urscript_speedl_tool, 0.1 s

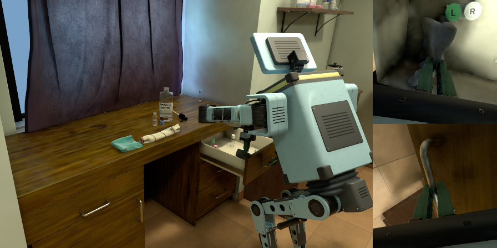R 545 829 1553, -52 70 49, -51 -71 48, 10. L 384 760 1563, -5 99 -15, 68 14 71, 8. Base. Camera 1399, 1 36 93, 100 -4 0

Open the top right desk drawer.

speedl(in_tool([0.000, 0.000, 0.000, 0.00, 0.00, 0.00]), a=5) # right
rq_move(255) # right
speedl(in_tool([0.000, 0.039, 0.026, 0.06, -0.13, 0.01]), a=5) # left
rq_move(240) # left
set_base([0.000, 0.000, 0.00])
